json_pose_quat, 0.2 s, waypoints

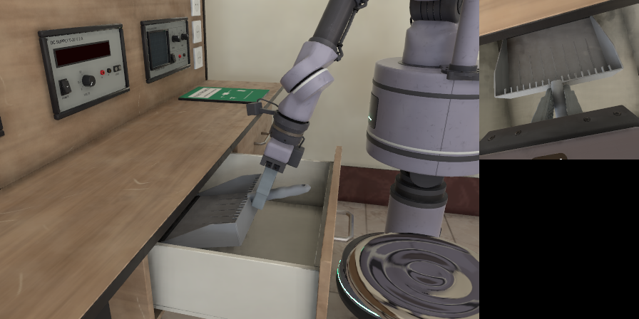R 393 478 700, 32 3 -95, 1 -100 -3, 22. Camera 238 1192 1083, 25 -89 -37, -96 -26 -1
{"arm": {"position": [0.393, 0.478, 0.700], "rotation": [0.015, -0.987, -0.005, -0.160], "gripper": 0.022}}

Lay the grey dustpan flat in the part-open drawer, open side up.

{"arm": {"position": [0.409, 0.476, 0.677], "rotation": [0.011, -0.978, -0.002, -0.206], "gripper": 0.012}}
